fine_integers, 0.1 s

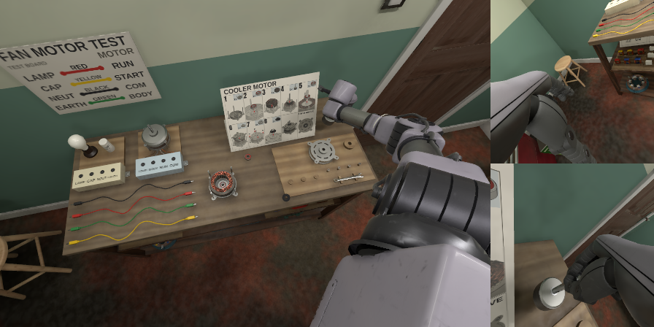R 207 -811 151, 0 -1 -100, -17 -99 1, 0, tips 14 43 123, 21 48 122, 5 60 126, -12 41 57, -27 39 53. L 265 416 198, 0 0 -100, -99 -14 0, 96, tips 15 12 123, 26 -105 124, 5 -106 125, -16 -106 122, -40 -102 103. Base. Head -57 65. Camera 193 -50 953, 23 -35 -91, -84 -54 0
20739,-81116,15070,31169,-2639,-28,0,1382,4267,12275,2055,4788,12173,500,6020,12639,-1160,4122,5680,-2737,3853,5267,26533,41554,19804,23697,-20600,-50,9600,1504,1203,12307,2592,-10546,12442,500,-10622,12529,-1612,-10634,12168,-3973,-10203,10318,0,0,0,-9953,11344

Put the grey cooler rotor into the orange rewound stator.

21421,-78848,18334,31674,-1551,-399,0,2122,7811,10082,1959,3541,11499,500,3317,11038,-1153,4172,5627,-2721,3887,5162,26536,41421,19752,23699,-20597,-44,9600,1500,1194,12310,2592,-10540,12445,500,-10616,12531,-1612,-10632,12168,-3972,-10201,10319,10,21,1,-9953,11344
